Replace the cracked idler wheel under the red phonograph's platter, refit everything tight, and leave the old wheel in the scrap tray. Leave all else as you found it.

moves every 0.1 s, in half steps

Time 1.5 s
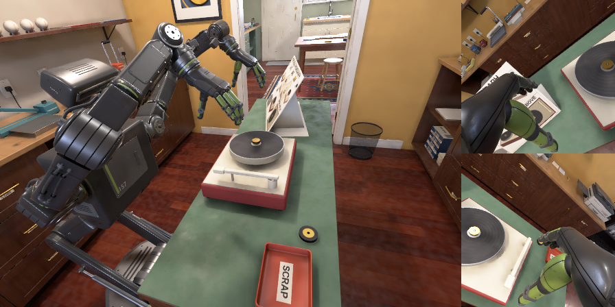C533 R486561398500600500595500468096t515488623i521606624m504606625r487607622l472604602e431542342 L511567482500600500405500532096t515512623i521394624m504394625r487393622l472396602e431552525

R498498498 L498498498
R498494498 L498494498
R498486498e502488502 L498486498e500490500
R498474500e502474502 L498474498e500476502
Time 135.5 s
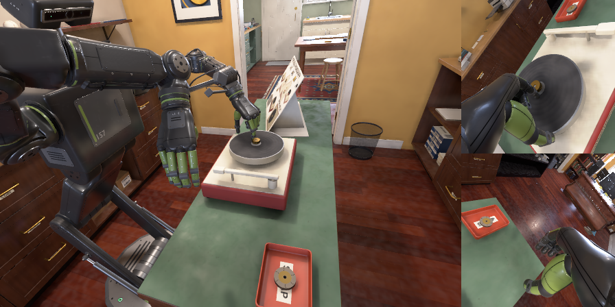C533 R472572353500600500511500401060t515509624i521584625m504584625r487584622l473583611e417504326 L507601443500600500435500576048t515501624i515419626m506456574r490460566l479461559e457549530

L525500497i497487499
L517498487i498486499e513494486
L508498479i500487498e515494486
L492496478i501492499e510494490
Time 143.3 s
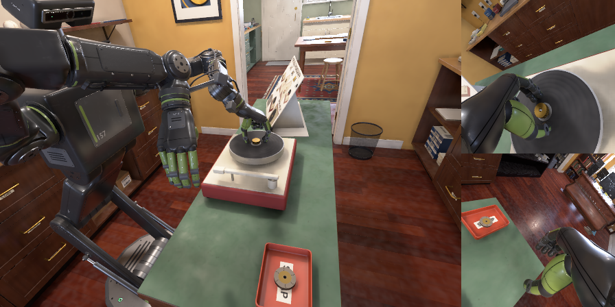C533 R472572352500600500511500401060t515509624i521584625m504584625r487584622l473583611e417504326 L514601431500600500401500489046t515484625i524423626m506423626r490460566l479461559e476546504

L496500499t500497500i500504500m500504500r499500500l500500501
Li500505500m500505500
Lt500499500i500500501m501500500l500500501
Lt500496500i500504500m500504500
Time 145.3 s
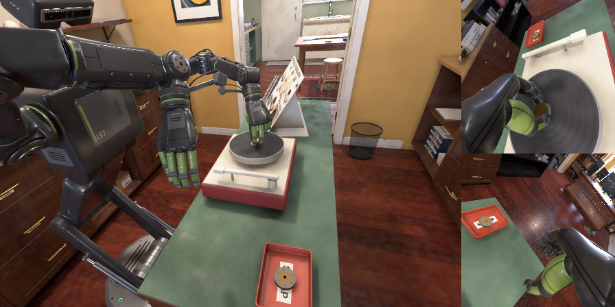C533 R472572352500600500511500401060t515509624i521584625m504584625r487584622l473583611e417504326 L513601431500600500487500599019t520470624i524437625m506435625r491459557l479459552e469549516

L500496498498526500500
hold
Li499503499r500499499
hold
L502498500502502500500t490479492i499508497m500511495r500499500l500500501
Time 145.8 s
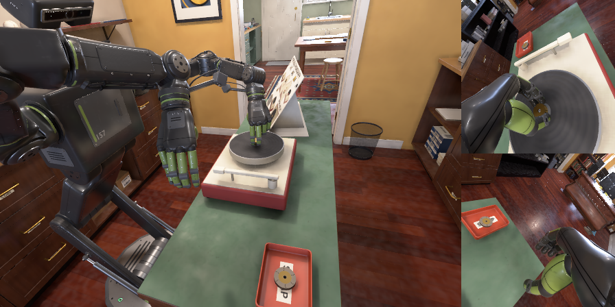C533 R472572352500600500511500401060t515509624i521584625m504584625r487584622l473583611e417504326 L513601431500600499498501600019t520470624i524438625m506435625r490458556l478459551e470550515

L504498501502504500500t493465484i498515494m500518492
L504498501500506500500t494462481i497517493m499520490
L504496499500508500500t493462480i497518493m499522490
L504496499500518498500r500499499l500500499e508496487
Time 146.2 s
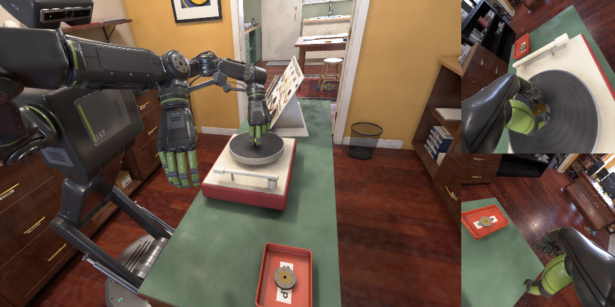C533 R472572352500600500511500401060t515509624i521584625m504584625r487584622l473583611e417504326 L512601431499600500502500600015t521467623i524440624m505436625r490458557l478458552e470551514

L504496499500530498500t492463481
L504496501500542500500t491464481i496515494
L504498499500550500500t490466483i496512495m498519491
L504498499502552498500t488470486i497510496m498517493
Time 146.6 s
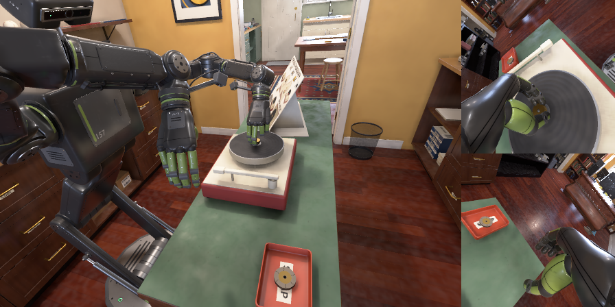C533 R472572352500600500511500401060t515509624i521584625m504584625r487584622l473583611e418504326 L512601431499600499531501595014t521467623i523441624m508435625r490457556l478458551e474552508

L506498499500550498500t498472488i498511496m497516493
L509498498500540500500t498475489
L507496495502528500500t496478491i498510497
L505496495502516498500t492481492i498510496m499515494e508494479
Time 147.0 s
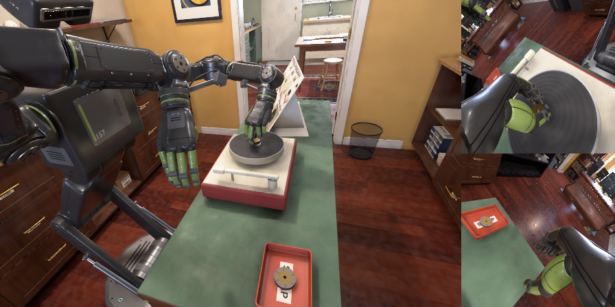C533 R472572352500600500511500401060t515509624i521584625m504584625r487584622l473583611e417504326 L512601431499600500558501582010t526463622i523441624m506435625r490457556l478458551e477553501

L505496497500506498500t493481492i498509497m500514495
Lm500513495
Lt493482493
Lt495483493
Lt495487495i499506498m500510496r500501501l501500501
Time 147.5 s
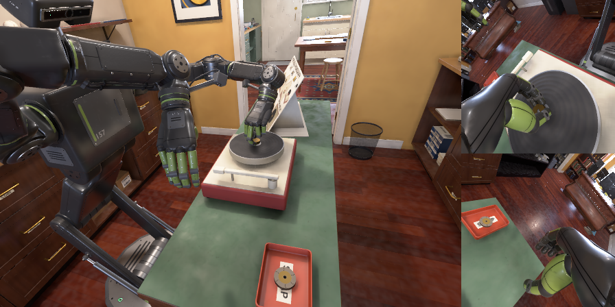C533 R472572352500600500511500401060t515509624i521584625m504584625r487584622l473583611e418504326 L512601431499600499560501580010t527463622i523440624m506436625r490457556l478458551e477552500

L505496497502496498500t492499499i500497499m500501498r500502504
Lt490513502i500488501m500493500r500502508l501502505
L505496497500496498500t490517502i500486501m500490500r500502508l501502507
L501496496500486500500t488517502i500487501m500491501l501502507
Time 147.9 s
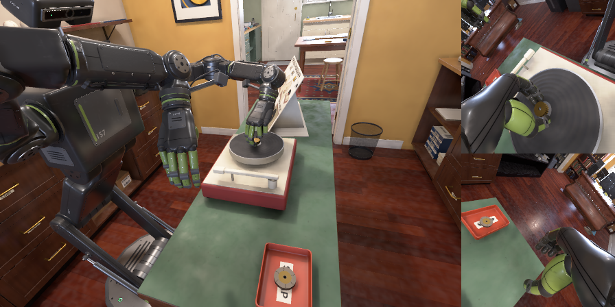C533 R473572352500600500511500401060t515509624i521584625m504584625r487584622l473583611e418504326 L514601431500600500557500582033t518476624i523428625m506428625r490460564l479461557e477552500

L494496497502470500500t494509500i500494500m500495500r500501503l500501504
L494496501502446500500t498502500i500499500m500499500l500500502e479492547
L493496503500422500500r500500501
L494498501500412500500
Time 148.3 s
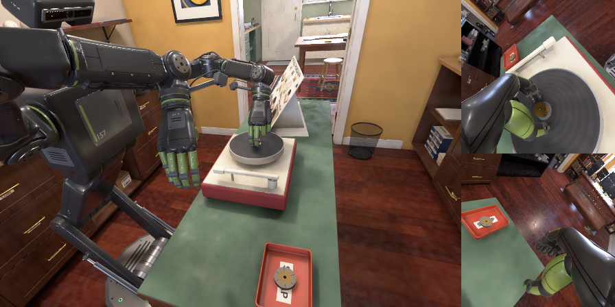C533 R472572352500600500511500401060t515509624i521584625m504584625r487584622l473583611e417504326 L513601431500600501514499599041t514481624i523425625m506425625r490460566l479461560e473551510

L496498499500414500500e469474547
L498496498498418500500
L499496496498424500500
L497496495500428500500
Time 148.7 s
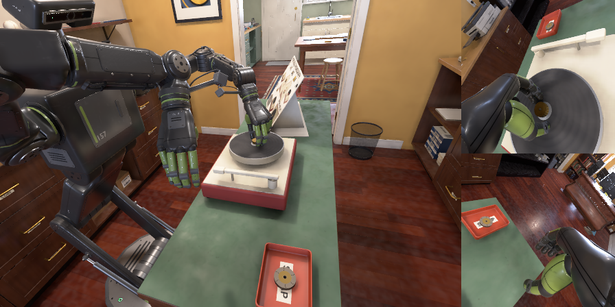C533 R472572352500600500511500401060t515509624i521584625m504584625r487584622l473583611e417505326 L513601431500600500455500589040t515481624i523425625m506425625r490460566l479461560e467546518

L496498497500436500500
L498498498498448500500e500484498
L498498500500466500500
hold
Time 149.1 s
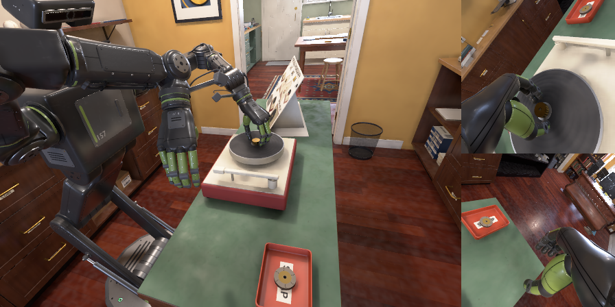C533 R472572352500600500511500401060t515509624i521584625m504584625r487584622l473583611e417504326 L513601431500600500428500570040t515481624i523425625m506425625r490460566l479461560e467543518

L498498498500496500500
hold
hold
L496498499500502500500t500488500i500512500m500512500
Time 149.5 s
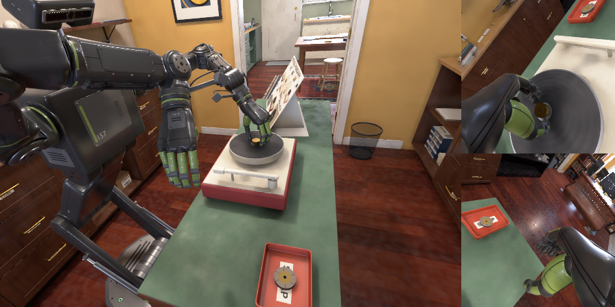C533 R472572352500600500511500401060t515509624i521584625m504584625r487584622l473583611e417504326 L513601431500600499428500569040t515481624i523426625m506426625r490460566l479461560e467543518

L496496499
L498496500500504500500t500489500i500511500m500511500
Lt501491498i500504499m500503499r500500499l500500499
L498498498502502498500t503475491i498510496m500510495r500500497l500500497
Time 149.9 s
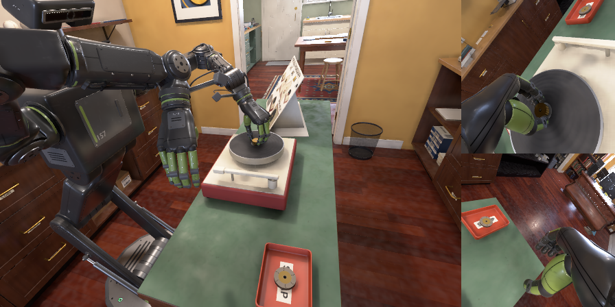C533 R472572352500600500511500401060t515509624i521584625m504584625r487584622l473583611e417504326 L513601431500600500429500571022t515472625i524436626m506435626r490460566l479461559e467543518

L498498498502504498500t505461481i497517492m499517490
L498496498500506500500t505460479i497519492m499518490r500500497l501500497
L498496498498510500500t505459479i497521492m499520491r500500497l501499497
L500494498498522500500m500520491r500500497
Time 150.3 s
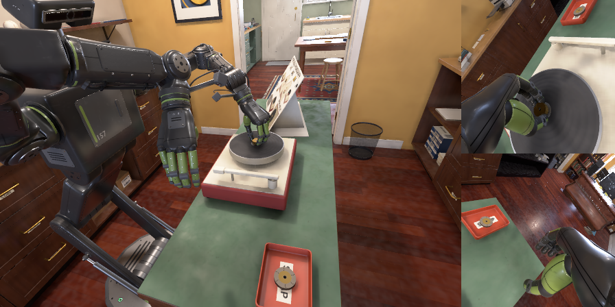C533 R472572352500600500511500401060t515509624i521584625m504584625r487584622l473583611e417504326 L513601431500600500433500574018t516470624i523436625m505436624r490460562l479461556e467543518

L500494498500536500500r500500497l500500498
L498496498500546500500i498522492r500500497l500500498
L496496497500552500500t500461480i498522492m499518491l500500498
L494496497500552500500t497462481i498521492m499517492r500499498l500499498
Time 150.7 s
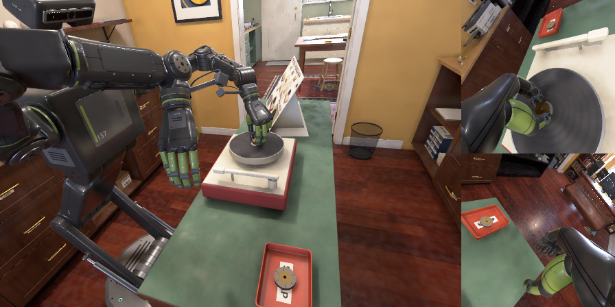C533 R473572352500600500511500401060t515509624i521584625m504584625r487584622l473583611e417504326 L514601431500600500464500593017t524470624i524435625m507439624r490460558l479460553e467545518

L493494497498548500500t493464483i497520492m499514493
L493494497498538500500t491466485i497519493m499513494r499499499l500499499
L493496497500528500500t490467485i497518493m499512494r499499499l500499499
L493496497500516500500t489468486i498518494m500511495
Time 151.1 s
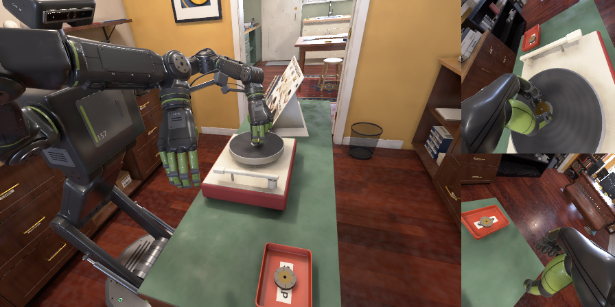C533 R472572352500600500511500401060t515509624i521584625m504584625r487584622l473583611e417504326 L514601431500600500488500599017t523470624i523435625m505439624r490459557l478459551e469547516

Lt488469486r500499499
Lt488469486r500499499
hold
Lt495477492i498512496m500509496
L494496499502500500500t496492498i499504499m500503499
L494496499502498500500t500501500i500499500m500499500
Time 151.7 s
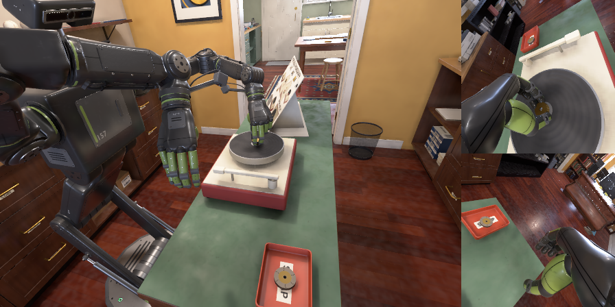C533 R472572352500600500511500401060t515509624i521584625m504584625r487584622l473583611e417504326 L514601431500600500488500599018t522470624i524436625m505438624r490458556l478458551e469548516

Lt500503500i500497500m500497500
L496494499500498500500t500504500i500495500m500495500
L496480499500496500500t496517500i500484500m501483500r500501504l500501504e500484498
L498464500500494500500t494525500i500477500m501471499l500501503e500480498
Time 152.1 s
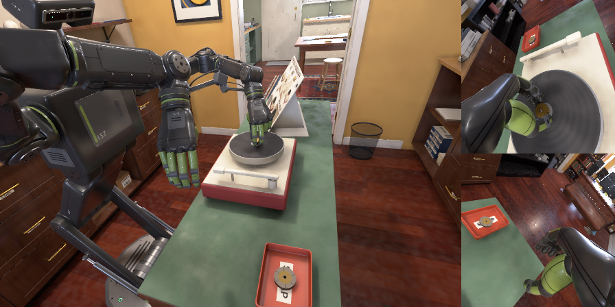C533 R472572352500600500511500401060t515509624i521584625m504584625r487584622l473583611e417504326 L513599431500600500486500599032t522477624i524429626m505431625r490458557l478459552e469546516

L495446503500494498500t494520500i500482500m501479500r500501507l501502506
L492432509500492500500t496510500r500501505
L483426525500490500500r500501504l500500503
L476428540502490500500t499500500m500501501r500500502l500500502
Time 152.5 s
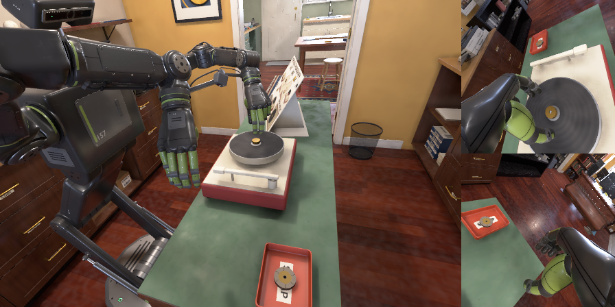C533 R472572352500600500511500401060t515509624i521584625m504584625r487584622l473583611e417504326 L512586434500600499480501598070t516496624i524411626m506410625r490460564l479461558e466542519

L472434550502490500500t499500500r500500502
L470444551500490500500
L477458538500492500500l500500501
L483470523
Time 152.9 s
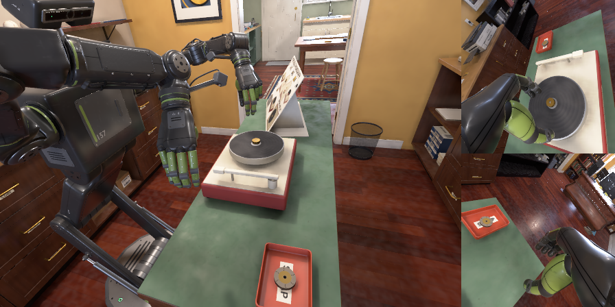C533 R472572353500600500511500401060t515509624i521584625m504584625r487584622l473583611e417504326 L506574444500600500473501596070t515496624i524411626m506411626r490460566l478461559e458540527

L490484508
hold
L498498498
L498498500500498500500
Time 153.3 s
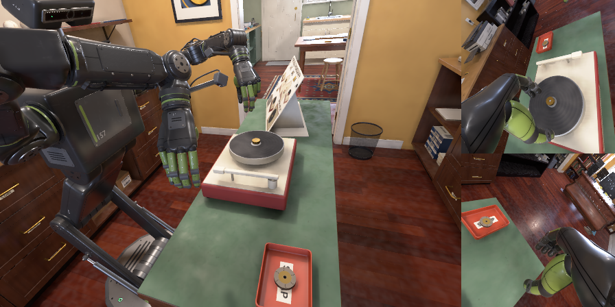C533 R472572352500600500511500401060t515509624i521584625m504584625r487584622l473583611e417504326 L506572445500600500473500596070t515496624i524411626m506411626r490460566l478461559e458540528

hold
L496498499500500500500
hold
hold
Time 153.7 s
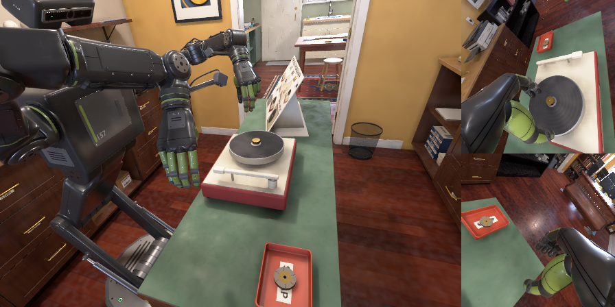C533 R472572352500600500511500401060t515509624i521584625m504584625r487584622l473583611e417504326 L506572446500600500472500596070t515496624i524411626m506411626r490460566l478461559e458540528

hold
hold
hold
hold
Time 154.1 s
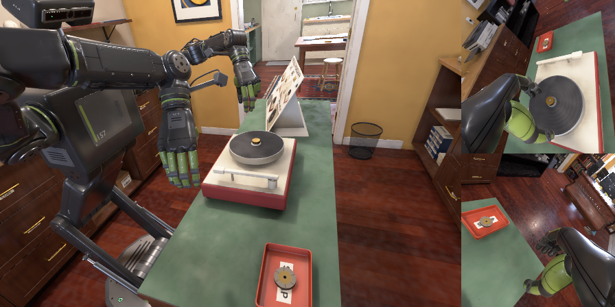C533 R472572352500600500511500401060t515509624i521584625m504584625r487584622l473583611e417504326 L506572446500600500472500596070t515496624i524411626m506411626r490460566l478461559e458540528

hold
hold
hold
hold
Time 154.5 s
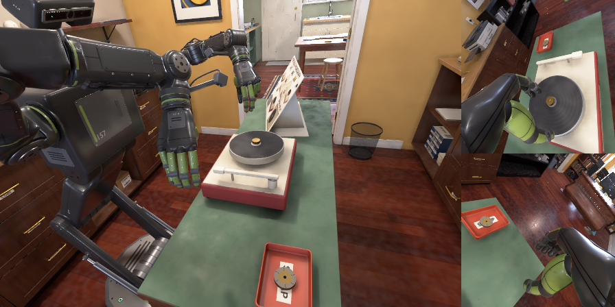C533 R472572352500600500511500401060t515509624i521584625m504584625r487584622l473583611e417504326 L506572446500600500472500596070t515496624i524411626m506411626r490460566l478461559e458540528

done
